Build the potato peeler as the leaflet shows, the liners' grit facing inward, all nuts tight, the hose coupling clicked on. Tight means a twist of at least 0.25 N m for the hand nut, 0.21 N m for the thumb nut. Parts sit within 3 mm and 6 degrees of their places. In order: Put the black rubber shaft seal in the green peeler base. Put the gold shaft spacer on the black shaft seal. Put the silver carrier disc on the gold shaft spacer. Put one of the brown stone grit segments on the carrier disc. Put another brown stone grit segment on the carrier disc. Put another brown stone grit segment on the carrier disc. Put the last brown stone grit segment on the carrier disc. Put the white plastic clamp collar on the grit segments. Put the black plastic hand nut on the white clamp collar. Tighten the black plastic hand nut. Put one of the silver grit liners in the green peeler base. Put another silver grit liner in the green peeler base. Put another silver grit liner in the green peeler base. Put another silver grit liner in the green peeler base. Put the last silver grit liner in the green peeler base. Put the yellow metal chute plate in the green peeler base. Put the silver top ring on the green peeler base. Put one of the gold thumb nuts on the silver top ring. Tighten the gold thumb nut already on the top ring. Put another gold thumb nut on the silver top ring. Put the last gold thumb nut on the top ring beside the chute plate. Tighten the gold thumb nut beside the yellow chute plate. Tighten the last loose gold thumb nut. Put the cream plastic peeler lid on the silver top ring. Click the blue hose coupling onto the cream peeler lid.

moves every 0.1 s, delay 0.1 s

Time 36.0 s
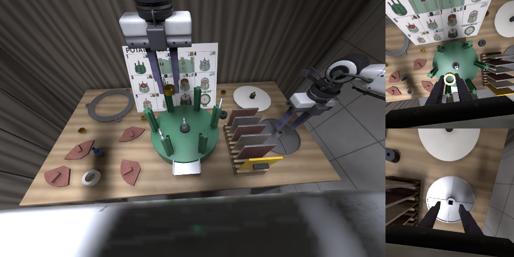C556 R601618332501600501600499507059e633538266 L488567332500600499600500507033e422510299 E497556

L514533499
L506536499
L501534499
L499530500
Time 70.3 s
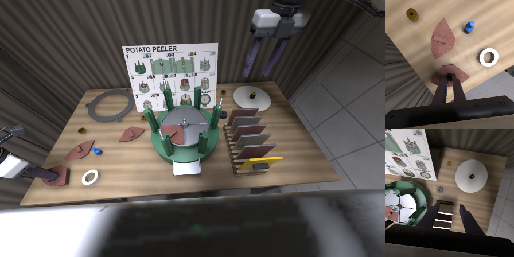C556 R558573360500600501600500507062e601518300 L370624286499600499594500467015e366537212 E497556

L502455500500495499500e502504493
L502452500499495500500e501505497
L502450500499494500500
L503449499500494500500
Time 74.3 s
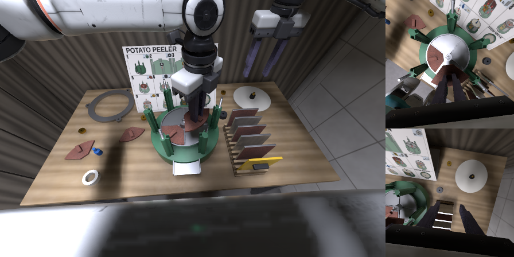C556 R558573360500600501600500507062e601519300 L504588321501600500564500576015e432516303 E497556

L500532499e500516504
L500527500e501513503
L500522500e501510502
L501515501
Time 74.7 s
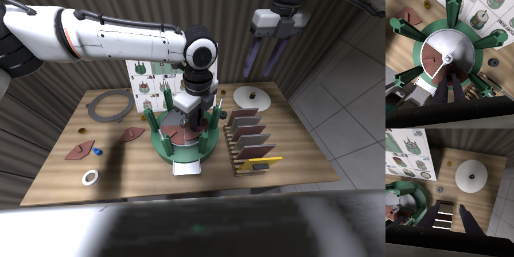C556 R558573360500600501600500507062e601518300 L504601321501600500565500576015e432522305 E497556

L501508501
L501504500
hold
hold
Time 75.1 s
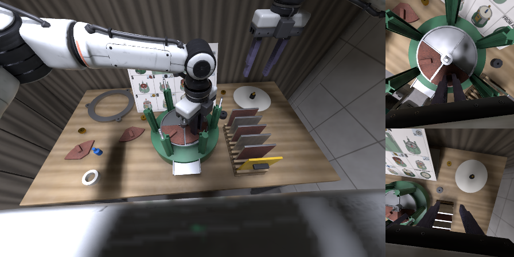C556 R558573360500600501600500507062e601518300 L504604321501600500565500576015e433524305 E497556

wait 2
L499500499500501500500
L499502498500502500500
L500504499
L500504500
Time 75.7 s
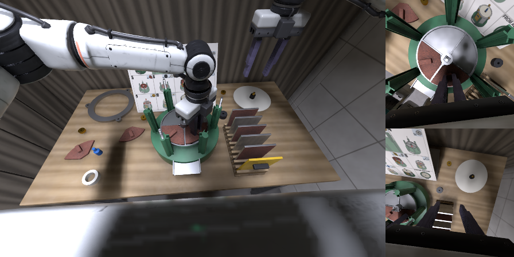C556 R558573360500600501600500507062e601518300 L504605321501600500566500575015e433524305 E497556

L500505500
L500505500
L500505500
hold
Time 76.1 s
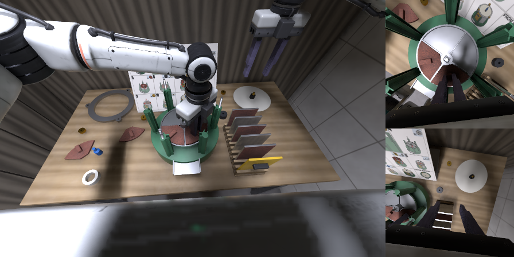C556 R558573360500600501600500507062e601519300 L504605321500600500566500575016e433524305 E497556

hold
L500502500
L500499500
L501498500
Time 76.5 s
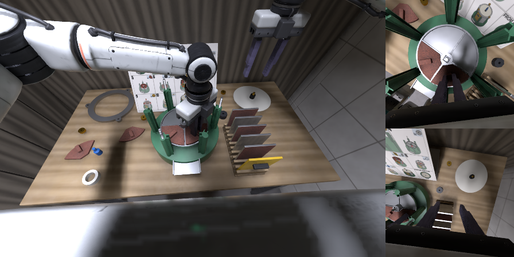C556 R558573360500600501600500507062e601519300 L504605321500600500566500575015e433524305 E497556

hold
L501499501
hold
hold
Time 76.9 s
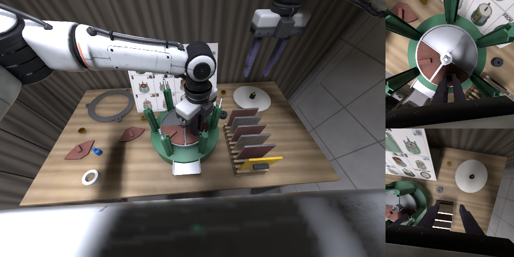C556 R558573360500600501600500507062e601518300 L504605321501600500566500575015e433524305 E497556

hold
L500500500
L500501500
L500502500
L500502500500499500500
L500502500
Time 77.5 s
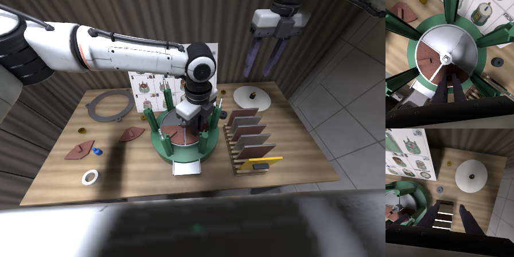C556 R558573360500600501600500507062e601518300 L504606321501600500565500576015e433525305 E497556

L500502500
hold
hold
L500500500
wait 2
L500501500500500500519
hold
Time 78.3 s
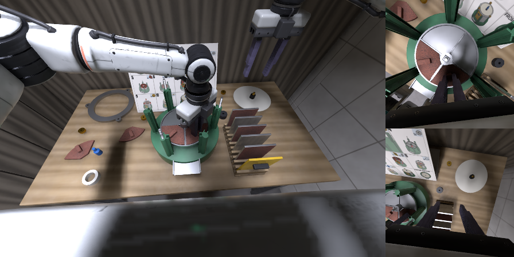C556 R558573360500600501600500507062e601518300 L504606321501600500565500576015e433525305 E497556

hold
hold
hold
hold
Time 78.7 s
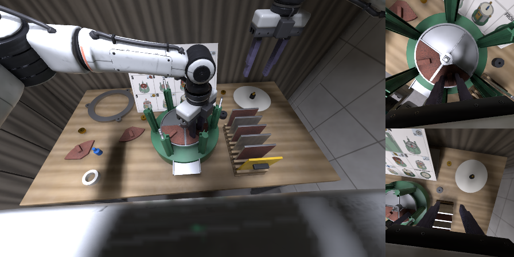C556 R558573360500600501600500507062e601518300 L504607321501600500565499576034e433525305 E497556

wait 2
L500494499
L500488499
L500479500
L501472500
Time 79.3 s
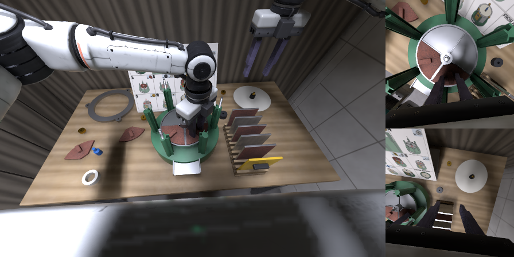C556 R558573360500600501600500507062e601518300 L504603321501600500565500576034e432523305 E497556

L501463500e500480496
L500457501e500476495
L500455501e500477494
L499457501
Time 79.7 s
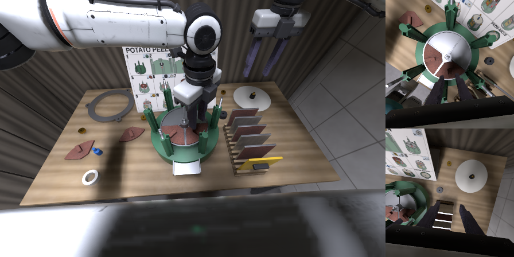C556 R558573360500600501600500507062e601519300 L504586321501600500565499576034e432514303 E497556

L496460500
L490464500
L481471499
L473479498
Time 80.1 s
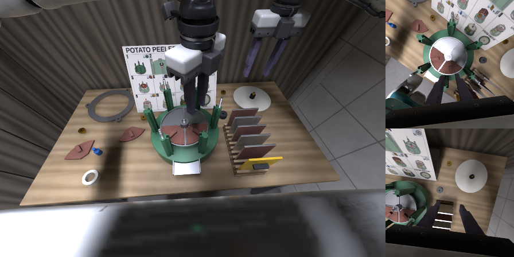C556 R558573360500600501600500507062e601519300 L501569321501600500565499576034e428507300 E497556

L466488497500501500500
L461496496e465499489
L455501497e461501486
L451502497499501501500
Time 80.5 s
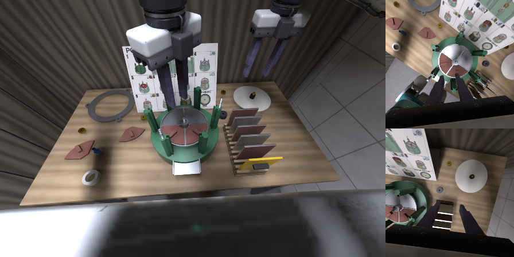C556 R558573360500600501600500507062e601518300 L486565320502600500566499575034e413506295 E497556

L450503497
L450504497
L450504497
L449505497
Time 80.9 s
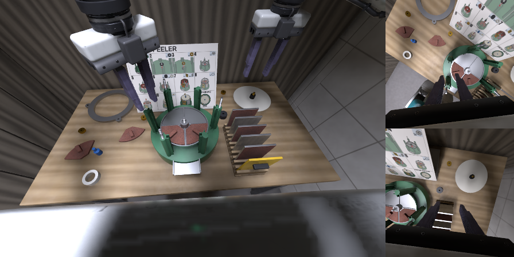C556 R558573360500600501600500507062e601519300 L464566318501600500567499575034e395511285 E497556

L450506497e466510472
L450506497500501501500e469510470
L449504497e472512469
L448504498e475513469
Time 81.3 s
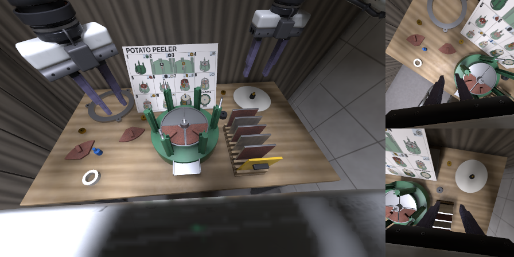C556 R558573360500600501600500507062e601519300 L441568317501600500567499574034e380516272 E497556

L449504498e478512470
L450505497499501500500e481512471
L450505497e484512472
L449505498e486511472
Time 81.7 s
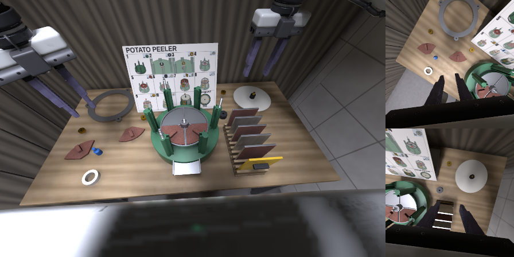C556 R558573360500600501600500507062e601519300 L419570316502600499568499573034e371522258 E497556

L450506498
L450508497
L452513498500501501500
L455518499
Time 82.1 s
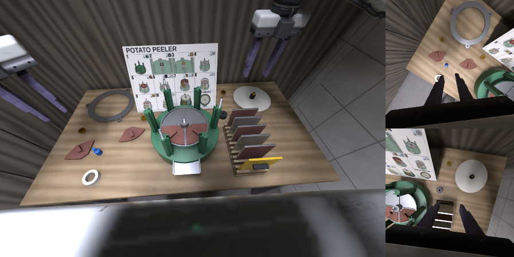C556 R558573360500600501600500507062e601519300 L397574315502600499568499573034e367527248 E497556

L460529499
L466539499
L476545499
L486547499
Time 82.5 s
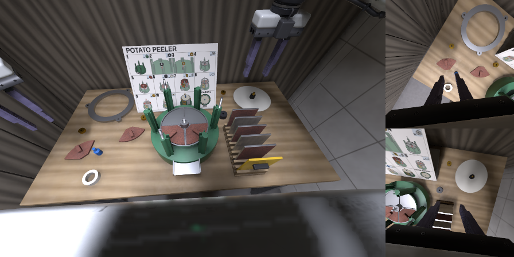C556 R558573360500600501600500507062e601519300 L380588314502600499569500573034e365532241 E497556

L493547499
L497545499501500501500
L499544499
L500542499
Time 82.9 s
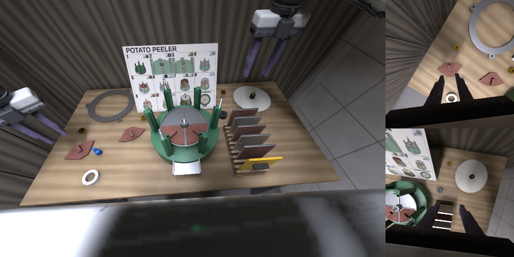C556 R558573360500600501600500507062e601519300 L377609314501600499569500573034e365535240 E497556

L500539500
Re500501500 L501534500e501501507
L501527500
L500520501
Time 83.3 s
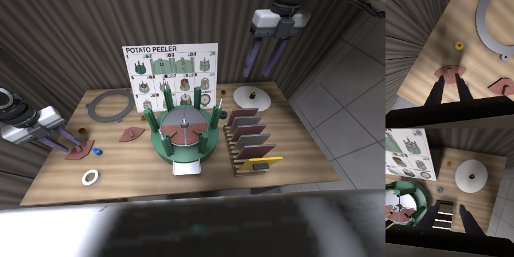C556 R558573360500600501600500507062e601519300 L378625313501600499569500573034e366536243 E497556

L500515500
L500510501
L500505501
hold
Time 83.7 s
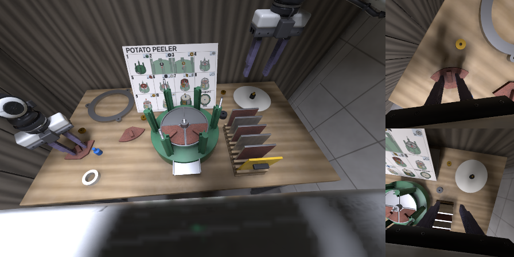C556 R558573360500600501600500507062e601519300 L378631314501600499569500573034e366537245 E497556

hold
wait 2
L500500499500500500465
hold
L500500500
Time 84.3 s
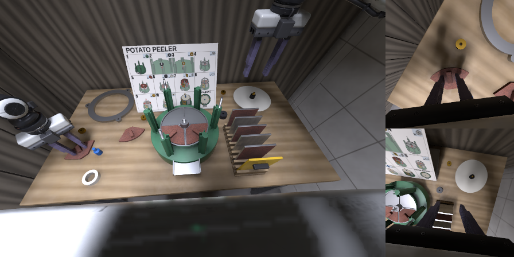C556 R558573360500600501600500507062e601519300 L378631314501600500569500573034e366537244 E497556

hold
hold
hold
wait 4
L500494500
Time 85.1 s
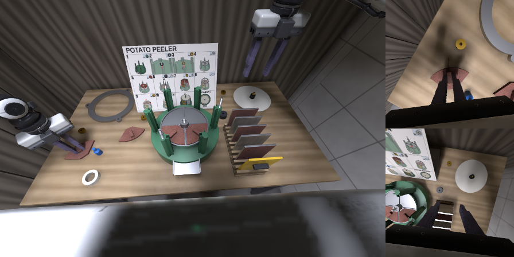C556 R558573360500600501600500507062e601519300 L378631314501600500569500573015e366537244 E497556

L500488500
L500479500
L500471500
L500463500
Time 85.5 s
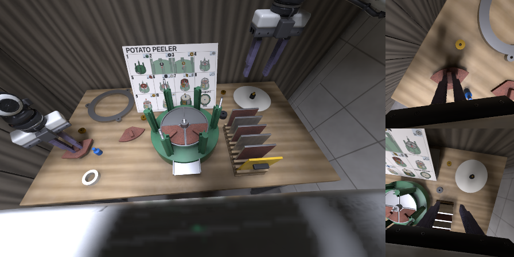C556 R558573360500600501600500507062e601519300 L378624314501600500569500573015e365536242 E497556

L500457501
L500453501
L499450501
L500449501
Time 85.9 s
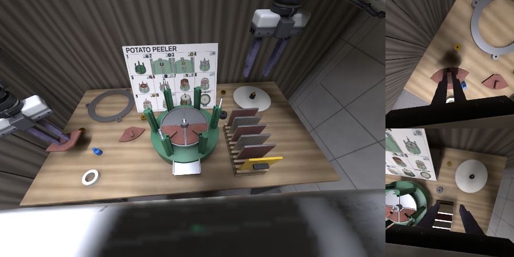C556 R558573360500600501600500507062e601519300 L377605314501600500569500573015e365534239 E497556

L503450501
L508451503499499500500
L513452504e503487513
L521457506e504485516
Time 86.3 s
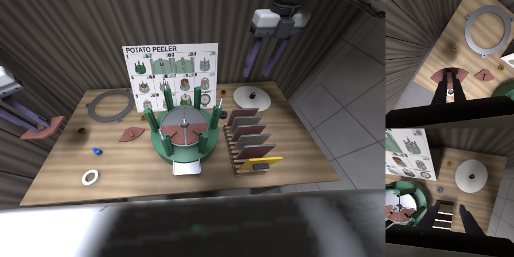C556 R558573360500600501600500507062e601518300 L380583315501600499568500573015e366530243 E497556

L529463508e506485520
L538471509500499500500
L543478510
L546486511
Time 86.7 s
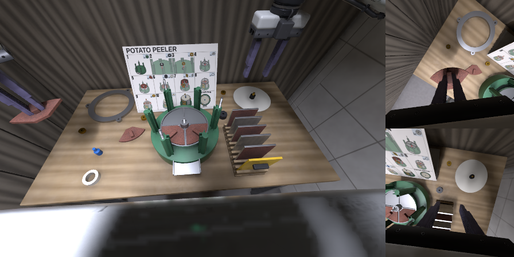C556 R558573360500600501600500507062e601519300 L394568318500600500567500574015e369524253 E497556

L547493512
L549497512500499499500e515488527
L549498513e517487528
L548497513e520489529
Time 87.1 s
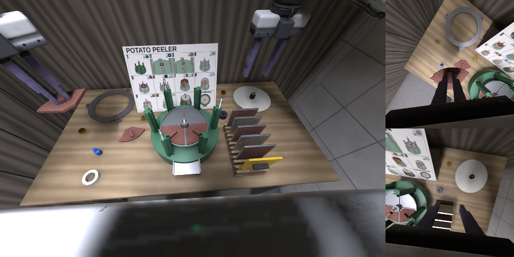C556 R558573360500600501600500507062e601518300 L415565323500600499567500575015e376518266 E497556

L548498513e522490529
L548498513e524490529
L548497512500499500500
L548498511
